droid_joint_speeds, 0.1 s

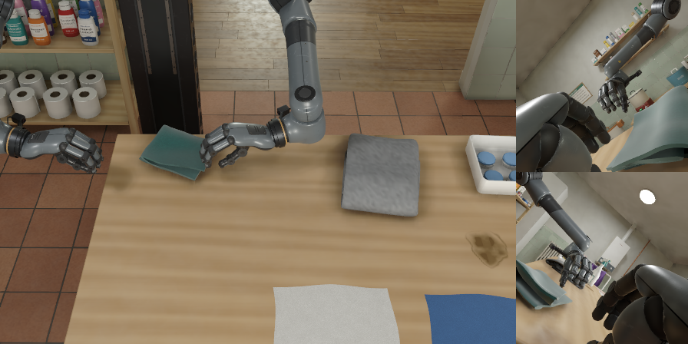R joints 39 26 -26 55 118 -68 -91, 618 -48 924, 7 66 -75, 8 75 66, 22, tips 17 27 123, 25 66 124, 6 66 124, -14 66 121. L joints 26 39 -17 59 126 -75 -97, 583 218 905, 17 -65 -74, -18 72 -67, 35, tips 17 -22 123, 26 -73 124, 6 -73 125, -15 -72 121. Torso joints 758. Camera 1507 310 1803, -70 0 -71, 0 100 0

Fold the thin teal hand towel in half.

[0.00, 0.00, 0.00, 0.00, 0.00, 0.00, 0.00, 0.76, 0.000, 0.000, 0.000, 0.000, 0.000, 0.000, 0.000, 0.000, 0.000, 0.000, 0.000, 0.000, 0.11, -0.17, -0.01, -0.25, -0.06, -0.02, -0.14, 0.70, 0.001, -0.020, 0.000, -0.001, 0.017, 0.000, 0.000, 0.022, 0.000, 0.001, 0.024, 0.000, 0.000]
